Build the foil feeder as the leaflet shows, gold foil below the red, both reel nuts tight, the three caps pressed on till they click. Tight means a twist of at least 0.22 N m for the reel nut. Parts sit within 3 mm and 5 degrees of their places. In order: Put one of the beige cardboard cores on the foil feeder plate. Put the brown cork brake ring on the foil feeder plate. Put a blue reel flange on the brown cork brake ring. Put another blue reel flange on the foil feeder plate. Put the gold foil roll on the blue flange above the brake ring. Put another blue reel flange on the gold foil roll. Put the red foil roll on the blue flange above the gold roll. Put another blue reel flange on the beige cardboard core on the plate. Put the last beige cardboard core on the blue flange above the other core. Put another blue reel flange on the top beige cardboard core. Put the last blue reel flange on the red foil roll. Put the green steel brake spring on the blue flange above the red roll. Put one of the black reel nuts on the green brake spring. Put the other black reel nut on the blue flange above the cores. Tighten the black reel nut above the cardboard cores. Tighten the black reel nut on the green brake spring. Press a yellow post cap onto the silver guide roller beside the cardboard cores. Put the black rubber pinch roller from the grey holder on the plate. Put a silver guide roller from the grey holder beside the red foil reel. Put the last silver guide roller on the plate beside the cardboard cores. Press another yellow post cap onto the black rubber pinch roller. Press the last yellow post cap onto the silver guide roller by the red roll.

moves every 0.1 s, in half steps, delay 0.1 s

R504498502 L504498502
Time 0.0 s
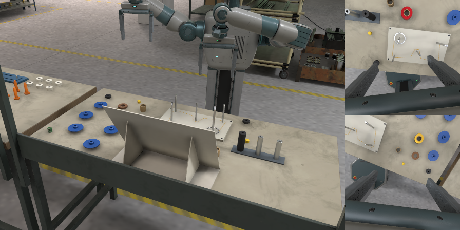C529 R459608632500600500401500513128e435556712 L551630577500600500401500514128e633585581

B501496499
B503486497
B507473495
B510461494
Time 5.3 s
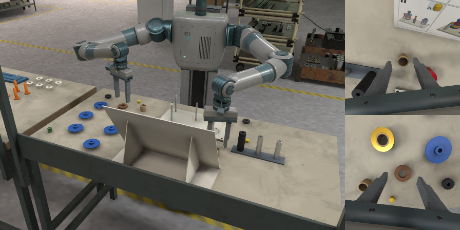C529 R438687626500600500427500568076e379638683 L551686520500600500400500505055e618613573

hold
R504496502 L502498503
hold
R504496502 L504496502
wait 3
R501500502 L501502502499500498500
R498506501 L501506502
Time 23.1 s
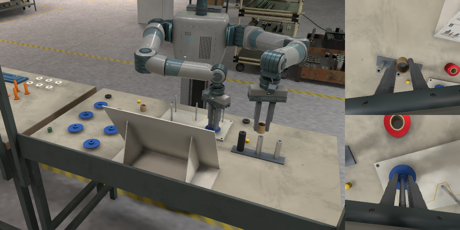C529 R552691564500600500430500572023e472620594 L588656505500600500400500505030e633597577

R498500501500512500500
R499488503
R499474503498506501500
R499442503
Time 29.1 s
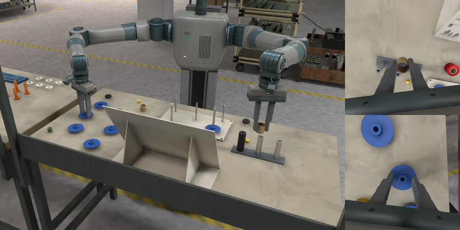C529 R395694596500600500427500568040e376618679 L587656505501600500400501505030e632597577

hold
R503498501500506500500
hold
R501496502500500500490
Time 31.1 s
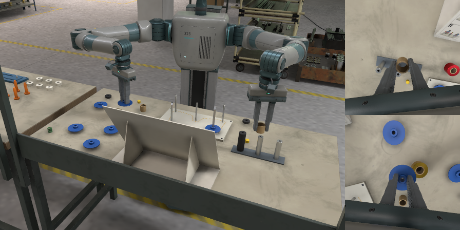C529 R449672590499600500431500572023e387612648 L588656505501600500400501505030e632598577

R628462487
R628462490
R628462490
R626462488
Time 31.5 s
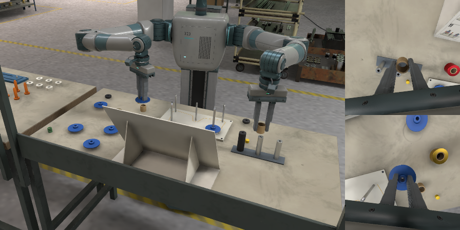C529 R471666588500600500431500572023e399609631 L588656505501600500400501505030e633598577

R626464488e596470415
R620468490
R604484493
R581500495
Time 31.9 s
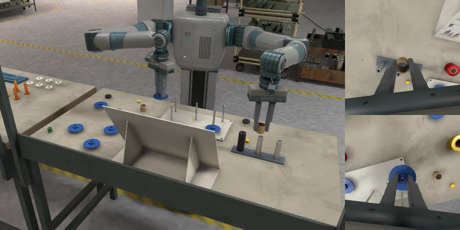C529 R492660585499600500431499572023e415604617 L588656505501600500400501505030e633598577

R550514497
R523516500
R508512502
hold
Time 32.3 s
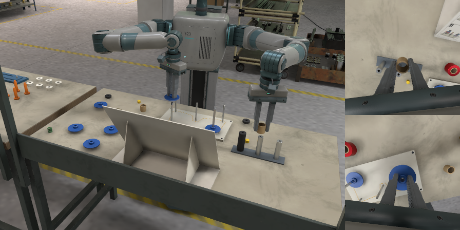C529 R504661584500600500431500572023e424604610 L588656505500600500400500505030e633598577

R499500503
hold
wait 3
R495498503
hold
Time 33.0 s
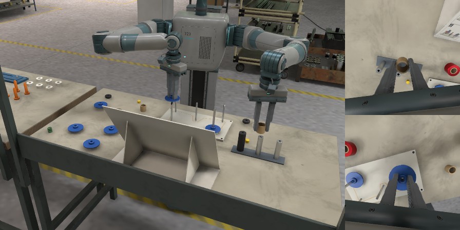C529 R504662584500600500431500572023e424604610 L588656505500600500400500505030e633598577

hold
hold
hold
R498502501
R498506501
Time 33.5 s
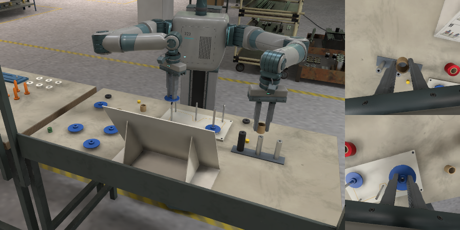C529 R503662584500600500431500572023e423604611 L588656505500600500400500505030e633598577

R498514501
R498522501
R499530503
R499534503
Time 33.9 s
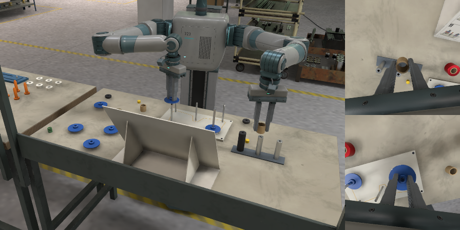C529 R503665584500600500431500572023e423606611 L588656505500600500400500505030e633598577

R498538504
R498538501
R498536501
R498538501
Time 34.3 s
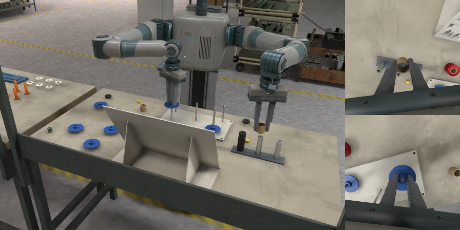C529 R503671584500600500431500572023e423610611 L588656505500600500400500505030e633598577

R497544502
R497550502
R497562502
R498568501
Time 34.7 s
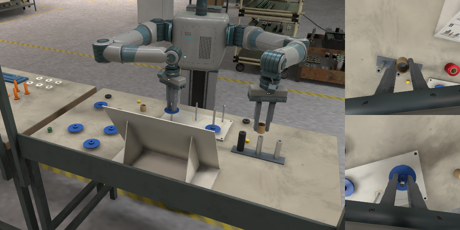C529 R503679584500600500431500572023e423615611 L588656505500600500400500505030e633598577

R498562501
R498548501
R498530501
R497518502 L498498504
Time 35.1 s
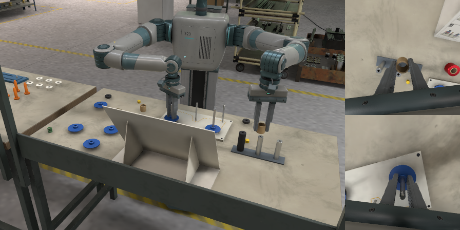C529 R503689584500600500430500572023e423622611 L588656505500600500400500505030e633598577

L492498510
R498502501498502501517 L482498520
R498500501498506501500 L458498542
R498498501500512500500 L433498562
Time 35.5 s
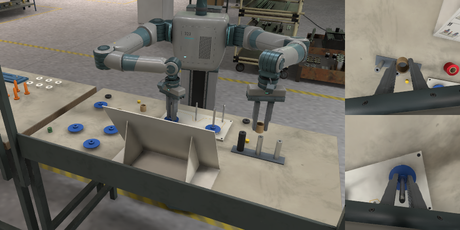C529 R503691584500600500431500572037e423623611 L586656506501600500400501505030e633598577

R499488503 L414498581
R499472503 L404500592
R499442503 L400500597
R499412503 L396502599e474494492
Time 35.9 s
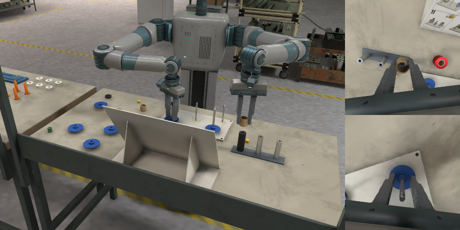C529 R503689584500600500435500576040e423622611 L572656520501600499400501505030e634598578

R498386501 L396502599
R493378504e497420499 L396500601e470496493
R476394507 L397500600e451498485
R455422514500498500500 L396502599e444496485
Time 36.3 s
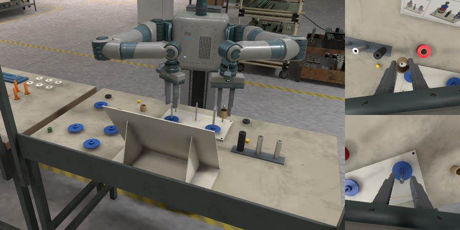C529 R502670584500600500435500576040e422612611 L554657536501600499400501505030e630596577

R423466519500496500500 L396502599
R397502523500496500500 L395502600
R380528526500494500500 L395502600
R373538531500494500540 L396502599
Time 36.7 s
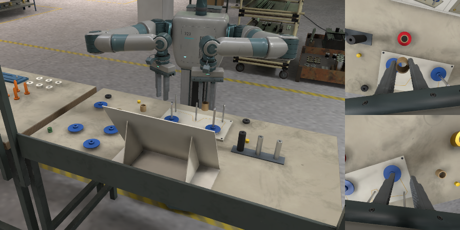C529 R489665587500600500433501574040e413607618 L537657553501600499400501505030e620595574

R372540532501494502500 L398502598
R371540530501494502500 L401500598
R372540529501494502500 L401502598
R372540529500494500500e429520607 L403504595
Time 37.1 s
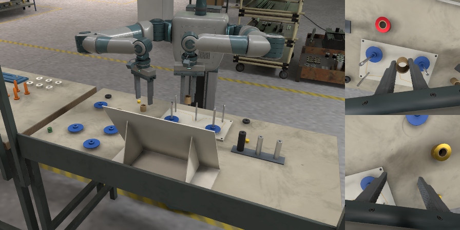C529 R467672592500600500430500572080e397612634 L519658569501600499400501505030e605594572

R373540531500494500500e434514611 L415514583
R375540530499494503500 L433526567
R387544527499494503500 L459530544
R408544521 L480526524
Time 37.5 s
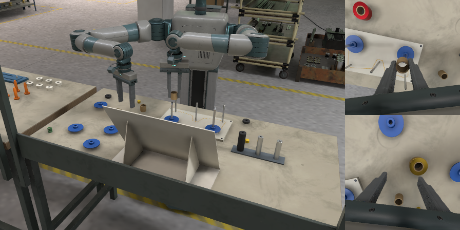C529 R445679597501600500428501569080e385615654 L505661583501600500400501505030e590594572

R438538514
R466526509 L500506504
R487514506
hold
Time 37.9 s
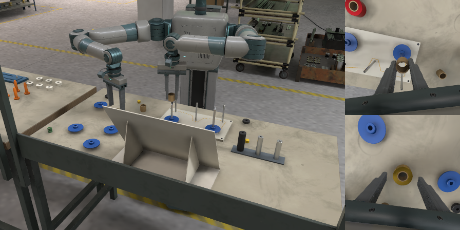C529 R434686599500600500427500568080e380618665 L503664585500600500400500505030e587596572

R499500503500498500500
R501498502
L503498501
hold
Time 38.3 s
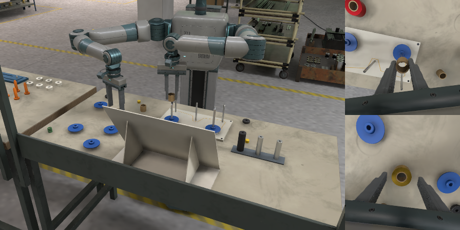C529 R434686599500600500426500567080e380618665 L503664585501600500400501505030e587596572

hold
hold
R505498501 L507500500
R507496500
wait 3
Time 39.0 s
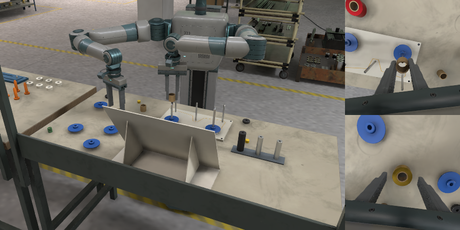C529 R434686599500600500426500567080e380618665 L503664584500600500400500505030e587596572

R501498502
R501502502 L504500502
R503508501 L504508502
R503524501 L504528502
R504538502 L502550503
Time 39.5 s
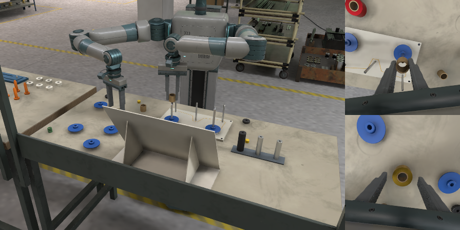C529 R434687599500600500426500567080e380618665 L504665584501600500400501505030e588596572

R504544502 L502572503
R503540501 L502582503
R501528502 L504584502e496550498
R501514502500502500468e501502495 L504576502e500544496
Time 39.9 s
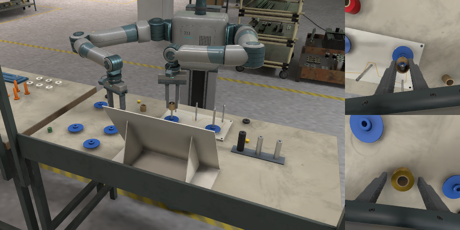C529 R434695599500600500426500567080e380621665 L504677585501600500400501505030e587603572

R503504501498508501500e503500493 L503562501
R503498501498512501500 L501544502
R504500502500510500500 L501528502
L501516502
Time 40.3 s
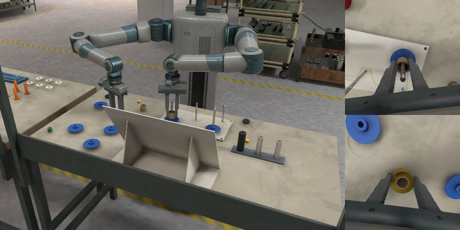C529 R434696599500600500429500571055e380622664 L504688585500600500400500505030e587610571

hold
R501498502500500500490 L503502501501498502517
L503498501501494502500
L504494502500488500500
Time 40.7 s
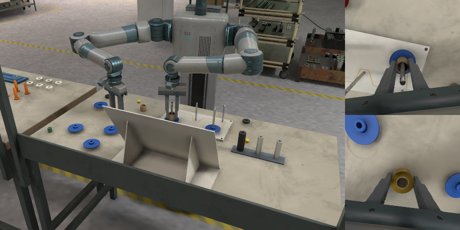C529 R434696599500600500430500572055e380622664 L504689585500600500400500504030e587611571

R504490502 L502488503
R507478500 L502474503
R525458494 L501446502
R547442488 L503416501
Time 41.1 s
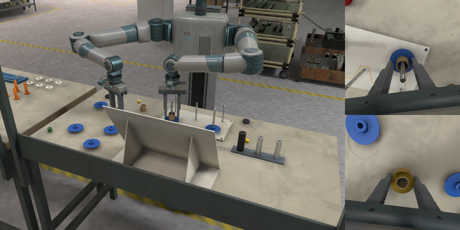C529 R435694599500600500430500572055e380621665 L504687585500600500400500499047e587610571

R575432480 L504390500
R596432474 L508380498
R612436472501500502500e551474396 L524394485
R618438467 L542418469
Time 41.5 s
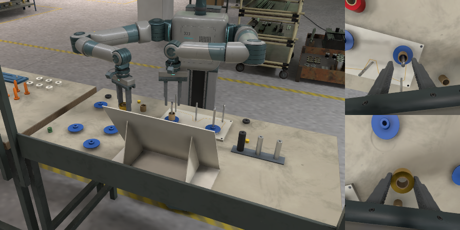C529 R447684595500600500430500572055e384619655 L504669584500600500400500499047e588601572

R620438466 L567450449
R621438468 L589476434
R621440468 L601494424500502500500e602504501
R621440468 L606504421e604508505
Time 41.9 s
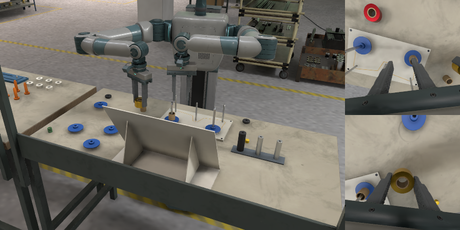C529 R467673589499600500430499572055e395614636 L515661575500600500400500499047e598595572

R621440468 L607506418
R621442468 L607506418500502500500
R623446467 L607506418
R625454466 L609504417
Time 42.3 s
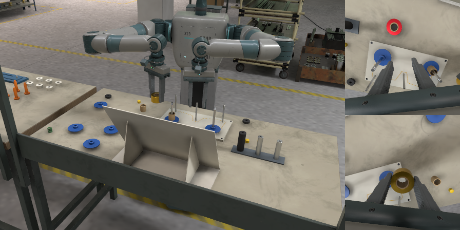C529 R488664583499600501430499572055e410608620 L533662561500600501400500501047e616597573

R627464467 L607504418499502498500
R629474466 L607504418
R629480466 L605506419497502499500
R629482466e620482447 L607506418497502499500
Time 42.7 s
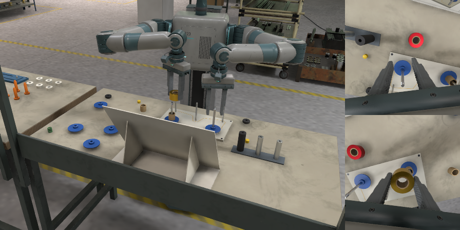C529 R510658577499600501430499572055e429603607 L552663546500600501400500502047e629600576

R629482466e624480454 L607504418
R630482463 L605504419499502498500e541502517
R628484464 L605504419
R623488467 L603504418499502498500
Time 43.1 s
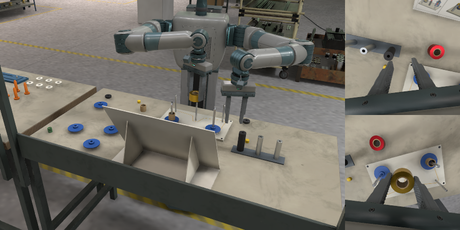C529 R532655570499600501430498572055e451600598 L570665531500600501400500503047e639601579

R607500472 L596504423
R584514477 L588504432497502499500
R552520485 L564502451
R525520494 L540498469
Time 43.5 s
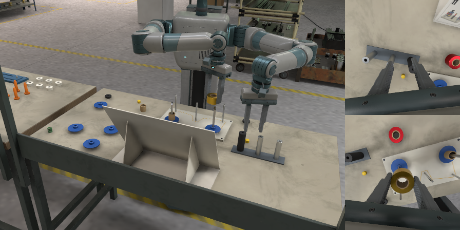C529 R550656565499600501430499572055e471599595 L587666518500600501400500504047e643602581

R507512500 L517498485
hold
L501498502
L499498503500500500500
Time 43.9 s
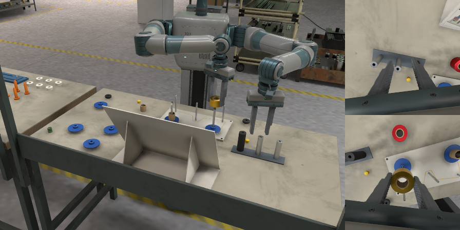C529 R552658564500600500430500572055e473600594 L590666515500600500400500504047e644603581

hold
hold
hold
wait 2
R495498503 L496496505
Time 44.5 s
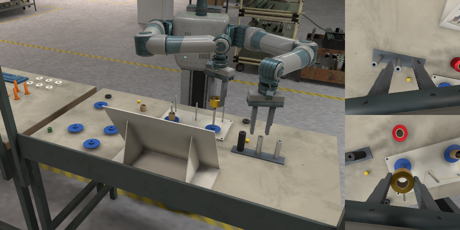C529 R552658564500600500430499572055e474601594 L590666515500600500400500504047e644603581

R493498504 L493496504
hold
hold
hold
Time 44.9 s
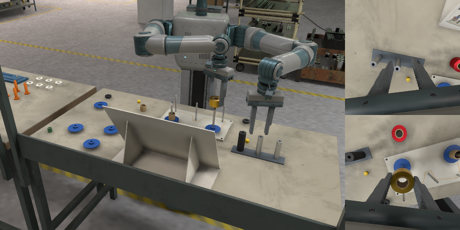C529 R552658564500600500430500572055e473601594 L589666515500600500400500504047e644603581

hold
R499506503
R498518504499500498500
R497544502
R497568502
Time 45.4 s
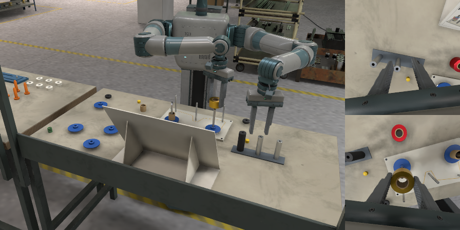C529 R552661564500600500430500572055e473601594 L589666515500600500400500504047e644602581

R499586503
R499594503
R499592503
R499588503
